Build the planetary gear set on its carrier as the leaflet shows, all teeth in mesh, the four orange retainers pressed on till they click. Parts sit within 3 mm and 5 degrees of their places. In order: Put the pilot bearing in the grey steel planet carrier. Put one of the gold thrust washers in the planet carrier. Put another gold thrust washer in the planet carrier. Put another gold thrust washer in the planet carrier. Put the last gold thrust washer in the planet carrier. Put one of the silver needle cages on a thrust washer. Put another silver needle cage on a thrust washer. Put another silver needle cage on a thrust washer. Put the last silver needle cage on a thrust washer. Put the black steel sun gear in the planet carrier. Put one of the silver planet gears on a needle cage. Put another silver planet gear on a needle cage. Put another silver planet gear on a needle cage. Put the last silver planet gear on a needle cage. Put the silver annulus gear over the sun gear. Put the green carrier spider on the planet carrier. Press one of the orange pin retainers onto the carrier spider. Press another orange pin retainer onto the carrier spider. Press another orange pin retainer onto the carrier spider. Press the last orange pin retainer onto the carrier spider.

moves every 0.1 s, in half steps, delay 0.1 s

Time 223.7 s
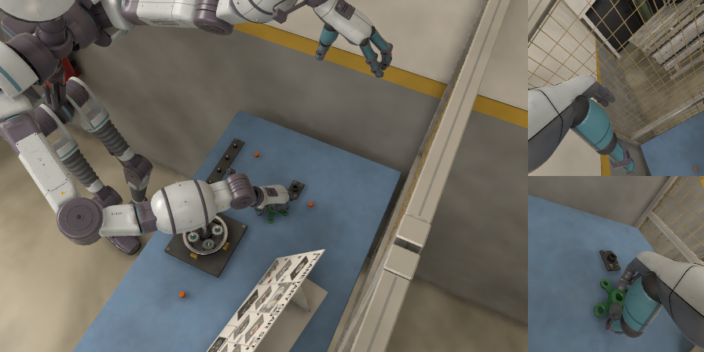C557 R504857449500600500595500532015t524533633i526581635m508554587e372791404 L546694453515598510410509543119t521514652i530370654m506370654e465717530

R498466498
R482454490500494500500m501500496
R464448482500488500500
R438448469500482500500m500501497e449474455
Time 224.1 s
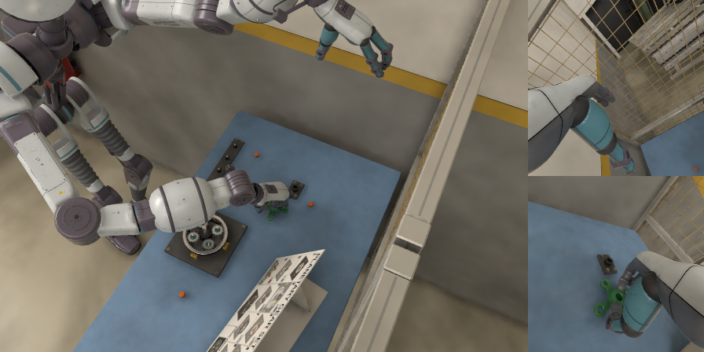C557 R503851449500600500594500533015t524533633i526582635m509554583e371788403 L546694453515598510410509543119t521514652i530370654m506370654e465717530

R420452459500478500500e431474449
R411456453502476500500e421478447
R409458453502476502500e421482453
R407460455502476502500e421484457
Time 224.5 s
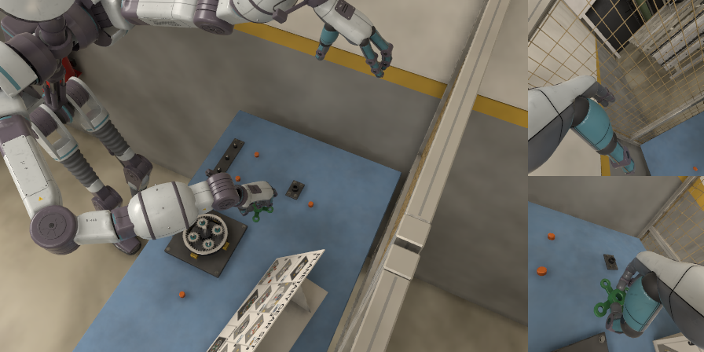C557 R489841442501600499589499546015t524533633i526582635m509555580e358783393 L546693453515598510410509543119t521514652i530370654m506370654e465716530

R409458455502476502500t500505498i501491497m500501499e420482461
R409460453500476502500e422482465
R409464453500476502500e424484469
R413474457502474504500e428488475
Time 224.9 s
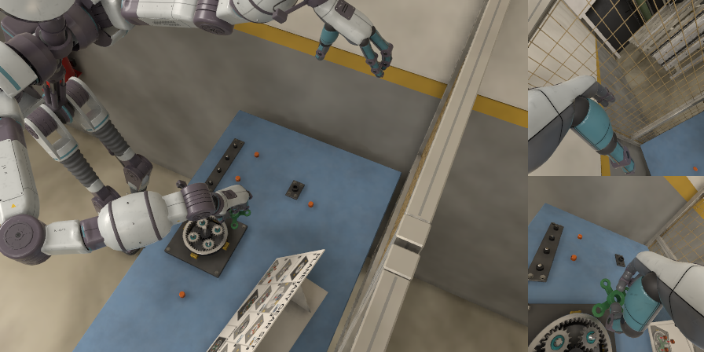C557 R471833433501600499580499560015t524533634i526581635m509556579e342780385 L546694453515598510410509543119t521514652i530370654m506370654e465717530

R418488461502476504500e436494481
R432502465500478502500e448500487
R446510473500480502500e462502494
R468516484502484502500e482506498
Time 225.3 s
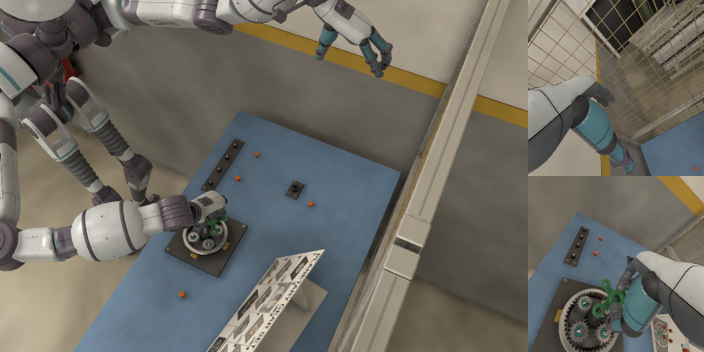C557 R454830425501600499569500572015t524533634i526581636m509556579e328779381 L545694453515598510410509543119t521514652i530370654m506370654e465717530

R484518492502488502500
hold
R500504500
hold
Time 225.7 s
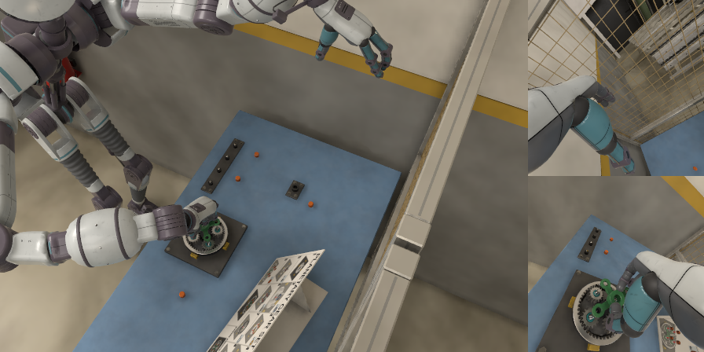C557 R449833423501600500563499578015t524533634i526581636m509556579e325780381 L546694453515598510410509543119t521514652i530370654m506370654e465717530

hold
hold
R500500500498496500500
R498502500498490502500
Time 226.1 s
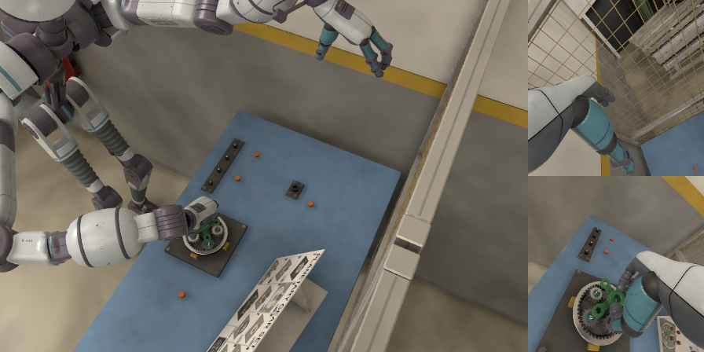C557 R449833423500600500563500578015t524533634i526581636m509556579e325780381 L545694453515598510410509543119t521514652i530370654m506370654e465717530

R498504502500490502500
R498508502500494500500
R500512500
R500512498
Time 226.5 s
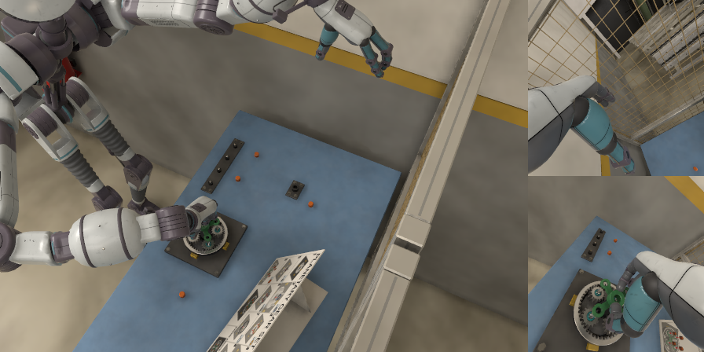C557 R449834423500600500558500581015t524533634i526581636m509556579e327780381 L546694453515598510410509543119t521514652i530370654m506370654e465717530

R500512500
R498512500
R500512502
R500512500
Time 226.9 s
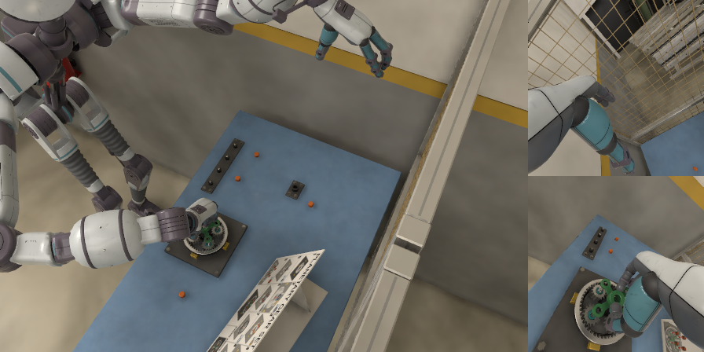C557 R449837423500600500558500582015t524533634i526581636m509556579e327782382 L546694453515598510410509543119t521514652i530370654m506370654e465717530

R500512500
R498514500
R500516502
R500516502
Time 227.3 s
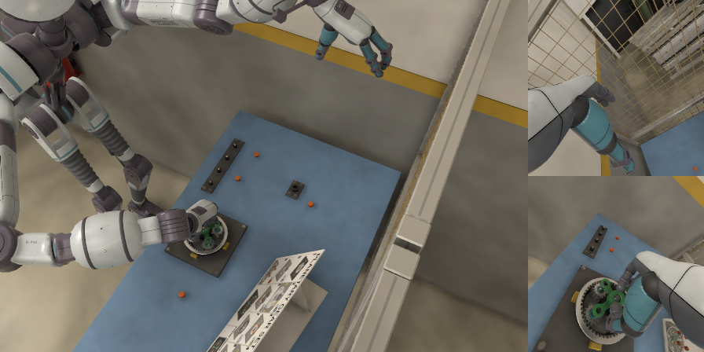C557 R449839423500600499558501582015t524533633i526581636m509556579e327783382 L545694453515598510410509543119t521514652i530370654m506370654e465717530

R500516500
R500514500
R500514500
R500512502
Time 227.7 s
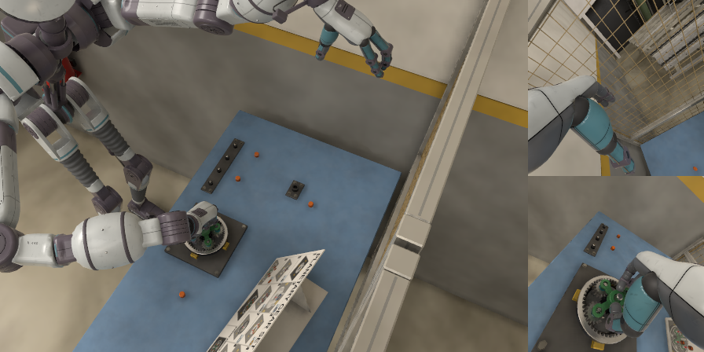C557 R449841423500600499558501581015t525533633i526581636m509556579e326784382 L546694453515598510410509543119t521514652i530370654m506370654e465717530

R500512502
R500514502
R500514502
R500510502
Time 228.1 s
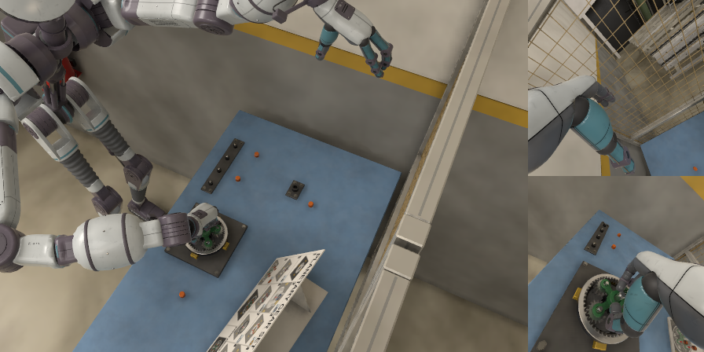C557 R449844423500600499558501581015t524533633i526581636m509556579e327785382 L546694453515598510410509543119t521514652i530370654m506370654e465717530

R500500500
hold
hold
hold
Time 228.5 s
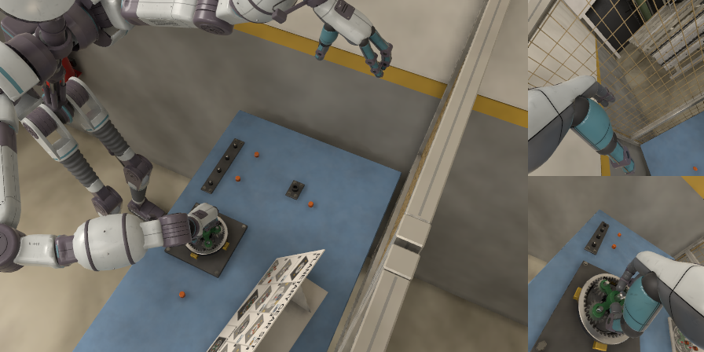C557 R449844423500600500558501581015t524533633i526581636m509556579e327785383 L546694453515598510410509543119t521514652i530370654m506370654e465717530

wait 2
Rt500504499i501494497
R500498500t500501499i500498499
Rt500499500i500501500
hold
Rt500498500i500502500
R500498500t500498500
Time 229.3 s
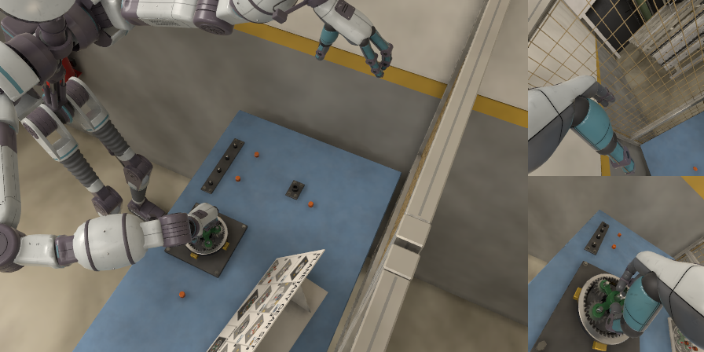C557 R449844423500600500558500581016t524532633i526582636m509556579e327785383 L546694453515598510410509543119t521514652i530370654m506370654e465717530

R500486500t500496500i499505500m500499505
R500470500t500496500i499506500m500500507
R502448506500498500500t500498500m500500507
R508438518500496500500t500503500i500498499m500499510
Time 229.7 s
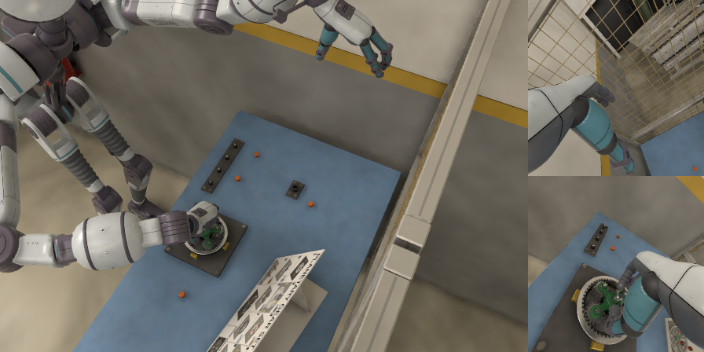C557 R449840423500600499558500582023t524528633i525587636m509556584e327784382 L546694453515598510410509543119t521514652i530370654m506370654e465717530

R523450552500492500500t500501500i500498499e540482504
R539474586500492500500t500503499i501496499m500499503e562492513
R547502609502490502500t500502500i500498500m500500501e576508523
R547518609502490500500t500501500i500499500e576518529
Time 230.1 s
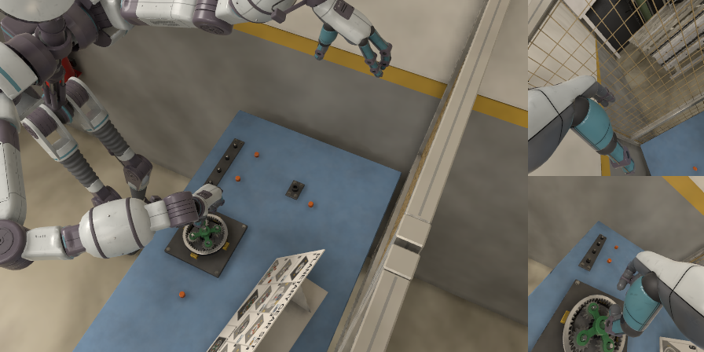C557 R454832435500600499554501584019t524530633i526585635m509554592e333781383 L545694453515598510410509543119t521514652i530370654m506370654e465717530

R547532607500490500500t500503499i500497499m500500498e574524533
R543538605500492500500t500501500i500500501m500500501e574526537
R543542603500492500500t500501500i500498500m500500501e574528541
R543540599502492498500i500501501e569526543
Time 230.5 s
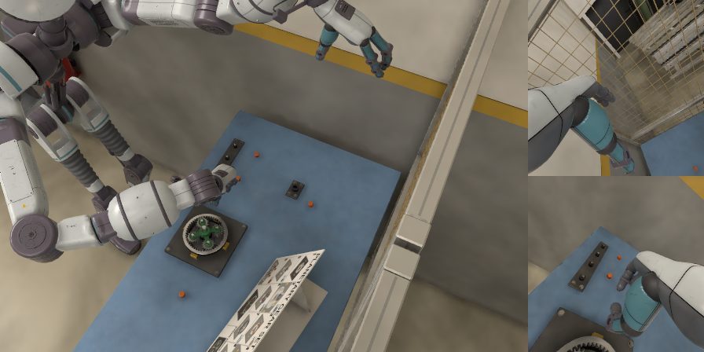C557 R464838456499600500548501588016t524533633i526583635m509554592e349785389 L546694453515598510410509543119t521514652i530370654m506370654e465717530

R541540594502490498500i500501500e565526543
R535536584500490498500
R529532568500492498500
R521530552500492498500
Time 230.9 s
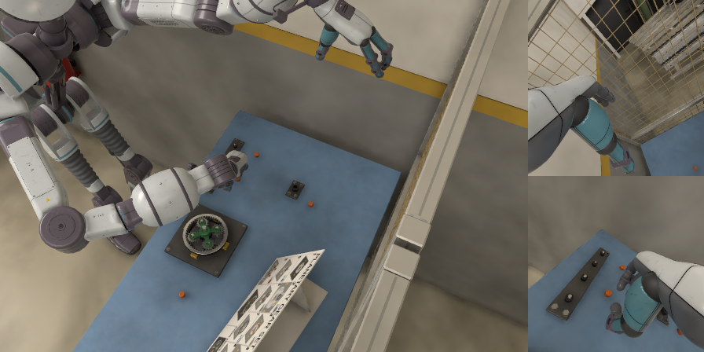C557 R472846475499600500542501591016t524533633i526584635m509554593e363790398 L546694453515598510410509543119t521514652i530370654m506370654e465717530

R514526532
R506522516500496500500
R502514504
hold
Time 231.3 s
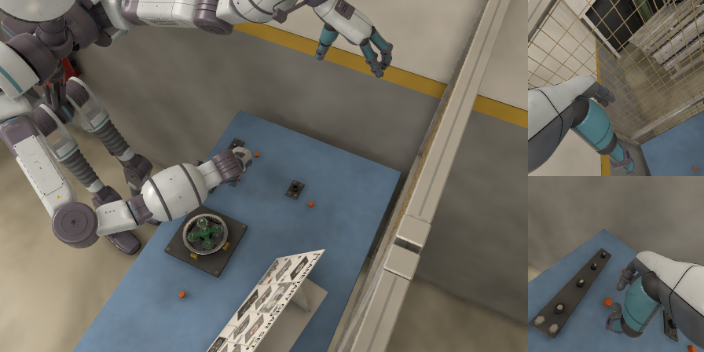C557 R475851480499600500539501592016t524533633i526584635m509554593e369794403 L546694453515598510410509543119t521514652i530370654m506370654e465717530

R500500500
hold
hold
R496510504500500498500
R492522506
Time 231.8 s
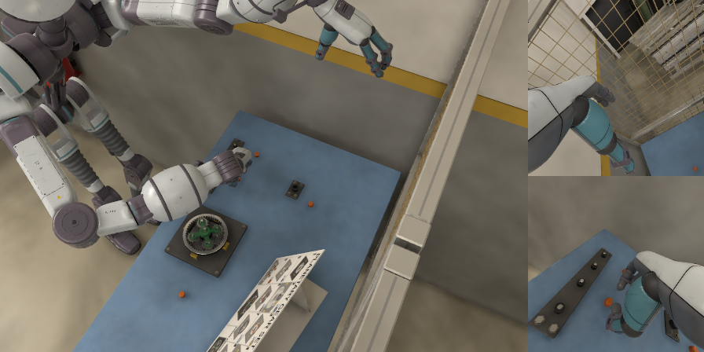C557 R475851480499600500539500592016t524533633i526584635m509554593e369794403 L546694453515598510410509543119t521514652i530370654m506370654e465717530

R492534504
R498534500t500501500i500498500e496512504
R500526500t500505500i501495500e500508504
R500516502e500504502
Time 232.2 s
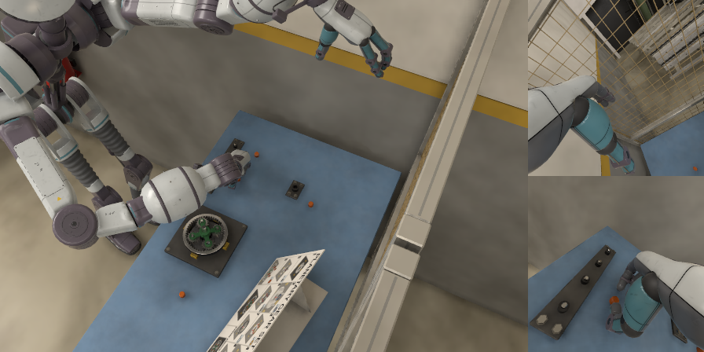C557 R474857481500600500539500592016t524533633i526584635m509554593e367797404 L546694453515598510410509543119t521514652i530370654m506370654e465717530

R500508502i501495500e500504500
Ri500495500
Ri500495500
Rt500502500i500495500
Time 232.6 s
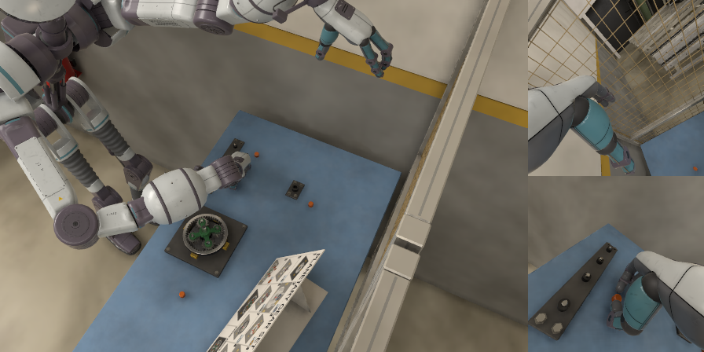C557 R474859481500600500539500592008t524538633i527577635m509554593e368798404 L546694453515598510410509543119t521514652i530370654m506370654e465717530

Rt500503500i501495500
Rt500504500i501495500
Rt500501499i500499499
Rt501504498i501496497m500500497
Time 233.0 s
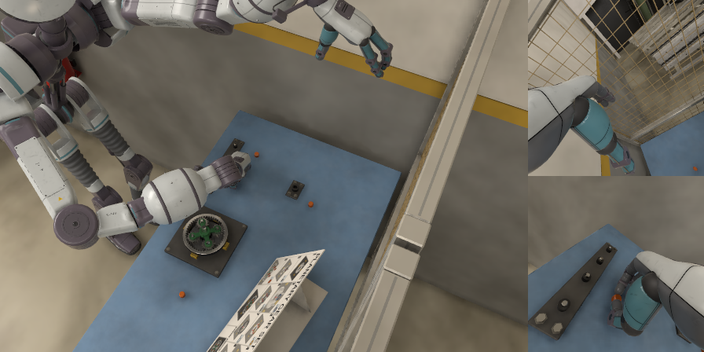C557 R474859481500600500539500592004t524539633i527572636m509554593e368798404 L546694453515598510410509543119t521514652i530370654m506370654e465717530

R500496500t501508496i501493495m500499496
R500488500i501492496
R500476500t501510497i502490496m500500496
R498466496t500507498i501493497m500500496
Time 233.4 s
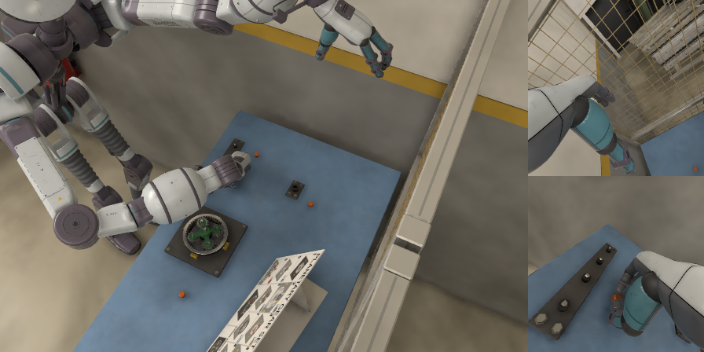C557 R474858481500600500539500592003t524540633i527572635m509554589e368797404 L546694453515598510410509543119t521514652i530370654m506370654e465717530

R494454480502498500500t500504499i501495498m500500496
R490448458502496500500m500500496
R483450430500494500500m500500496e470468468
R477456410500494500500t501506498i501494497m500500496e460466464
